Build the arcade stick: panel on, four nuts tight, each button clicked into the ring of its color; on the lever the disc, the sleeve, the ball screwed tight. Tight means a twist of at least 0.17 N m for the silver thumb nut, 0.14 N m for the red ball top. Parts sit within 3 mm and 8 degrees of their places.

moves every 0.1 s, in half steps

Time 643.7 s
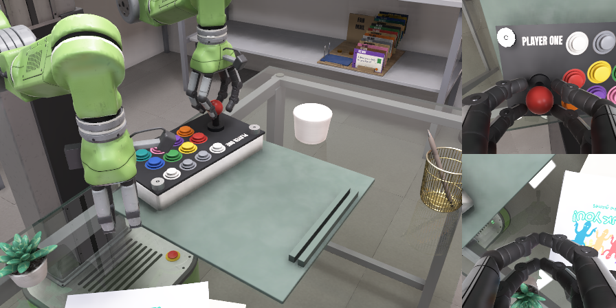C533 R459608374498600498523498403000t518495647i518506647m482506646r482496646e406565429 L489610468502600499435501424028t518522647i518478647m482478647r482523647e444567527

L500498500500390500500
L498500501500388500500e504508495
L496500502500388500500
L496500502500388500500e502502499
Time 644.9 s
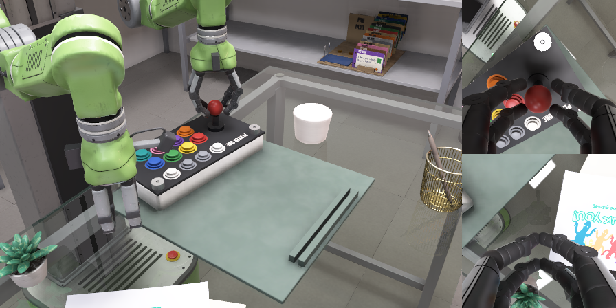C533 R459608374498600498523498403000t518495647i518506647m482506646r482496646e406565429 L490610468499600502596501528028t518522647i518478647m482478647r482522647e444570526

L500500500500388500500e500500500
L500500500500388500500e500498500
L499500503500388500500e500502500
L498500501500388500500e500504500
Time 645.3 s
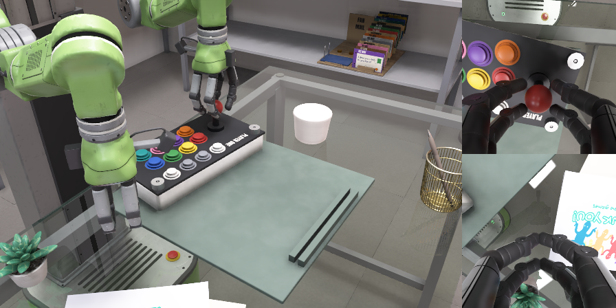C533 R459608374498600498523498403000t518495647i518506647m482506646r482496646e406565429 L490610469498600500542500591028t518522647i518478647m482478647r482522647e445570526

L498498501500388500500e500502500
L500498500500388500500e500500500
L498500501500388500500e498500501
L498500501499388498500e498500501
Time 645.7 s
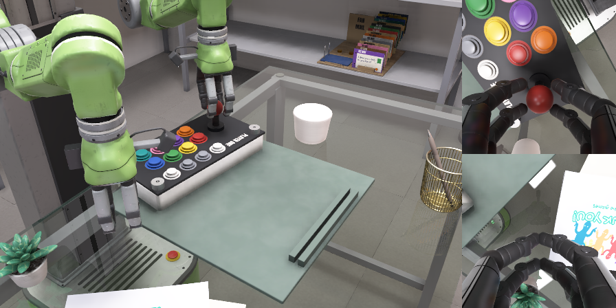C533 R459608374498600498523498403000t518495647i518506647m482506646r482496646e406565429 L489610469498600499459500591028t518522647i518478647m482478647r482522647e445570526

L500498500499388498500e498500501
L500498500500388500500
L498498501498388501500e503514496
L498500501498414501500t500495500i500505500m500506500r500495500
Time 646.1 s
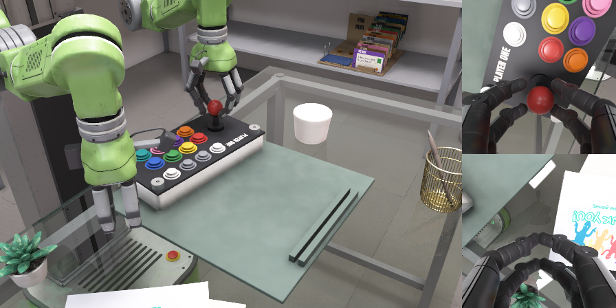C533 R459608374498600498523498403000t518495647i518506647m482506646r482496646e406565429 L489610468500600498405501531028t518522647i518478647m482478647r482522647e445571526

L499500503500458500500
Lt500495500i500505500m500506500r500495500
Lt500495500i500505500m500506500r500495500
Lt500495500i500505500m500506500r500499500
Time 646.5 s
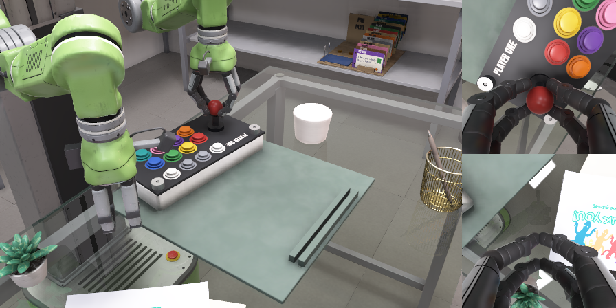C533 R459608374498600498523498403000t518495647i518506647m482506646r482496646e406565429 L489610468500600498402501521015t518515647i518484647m482485647r482517647e445572526

Lt500495500i500505500m500506500
Lt500501500i500506500m500501500
Li500506500m500500499
Lt500496499i500503499m500506498r500496499
Lt500490496i500507496m500512495r500489496
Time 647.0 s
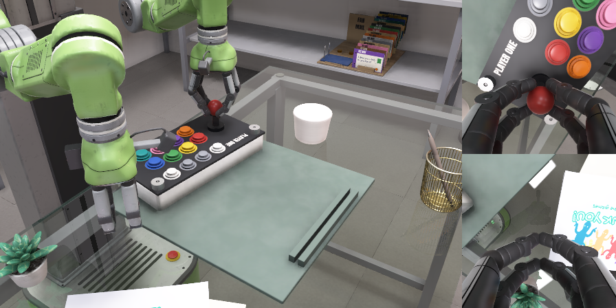C533 R459608374498600498523498403000t518495647i518506647m482506646r482496646e406565429 L489610468500600498402501521010t519515647i518489647m482487647r482518647e445572526

Lt500486495i500512494m500517493r500484494
L498498501500508500500t500488495i500513494
L500498500500520500500i500514494m500517493r500485494
L498498501500546500500t499491496i500513494m500517493
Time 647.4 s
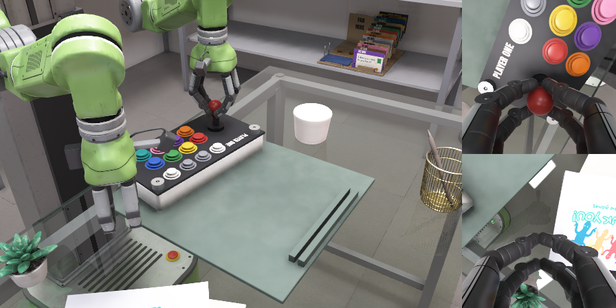C533 R459608374498600498523498403000t518495647i518506647m482506646r482496646e406565429 L489611468500600498405500533003t519510646i518491646m482488646r482516646e445572526

L498498501500584500500m500517493r500484494
L499496503500606500500i500513494
L499496503498612501500t499490496m500518493
L499496503498614501500
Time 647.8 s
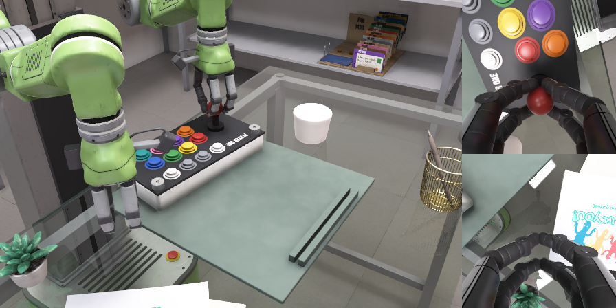C533 R459608374498600498523498403000t518495647i518506647m482506646r482496646e406565429 L489611468498600499457500590003t520510646i518491646m482489647r482516646e444568527

L500496504499616498500e499488503
L502496504499614498500e500496500
L502496504500614500500e502496499
L502498504500614500500e501496497
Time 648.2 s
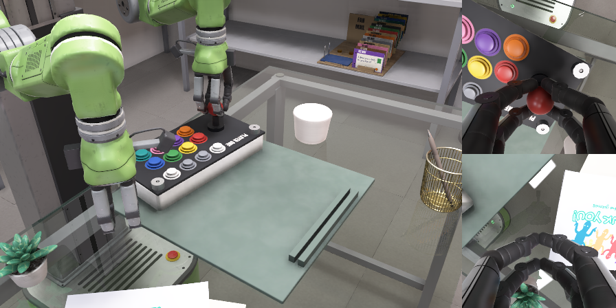C533 R459608374498600498523498403000t518495647i518506647m482506646r482496646e406565429 L489611468498600500542501591003t520509646i518491646m482489647r482515646e444567527

L502498504500614500500e502498499
L503498505500614500500e502500499
L504498503500614500500e502500499
L504498503500614500500e501498497
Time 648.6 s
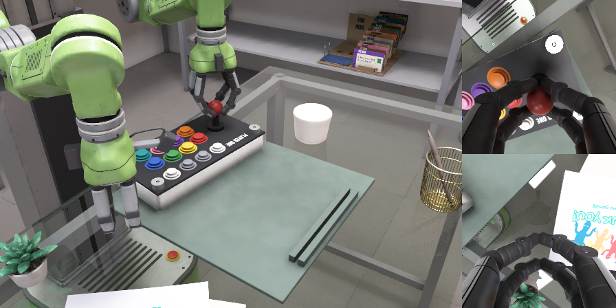C533 R459608374498600498523498403000t518495647i518506647m482506646r482496646e406565429 L490611468498600501596502527002t520509646i518490646m482489647r482515646e444567527

L504496503499614498500e502500499
L503496501499614498500e502500499
L502498499501614497500e501498497
L501498497501614497500e501498497
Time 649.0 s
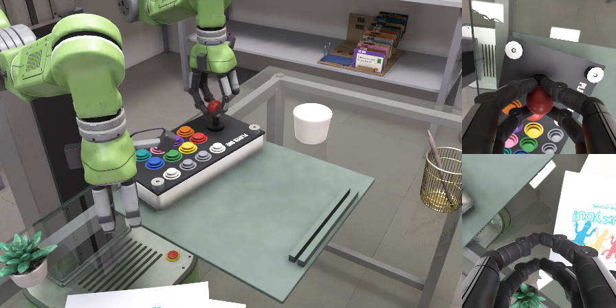C533 R459608374498600498523498403000t518495647i518506647m482506646r482496646e406565429 L490611468500600502582501443002t520509646i518490646m482489647r482515646e444567527

L499496498500614500500e501500497
L499496498500614500500e501502497
L499498498499614498500e500502500
L499498498499614498500e500500500
